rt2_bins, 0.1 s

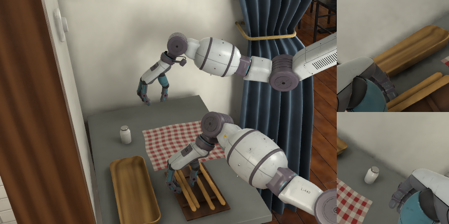R 922 -329 968, 0 0 -100, 96 27 0, 39, tips 22 28 153, 30 88 155, 6 88 154. L 785 124 895, 2 0 -100, -93 -36 -2, 27, tips 21 -33 153, 30 -80 155, 6 -80 155. Base. Camera 653 1311 1912, 11 -85 -52, -99 -8 -9

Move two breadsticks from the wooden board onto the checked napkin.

0 128 128 128 128 128 128 171 128 128 128 128 128 128 128 128 128 128 119 135 128 128 126 230 128 128 128 128 128 128 128 128 128 128 128 128
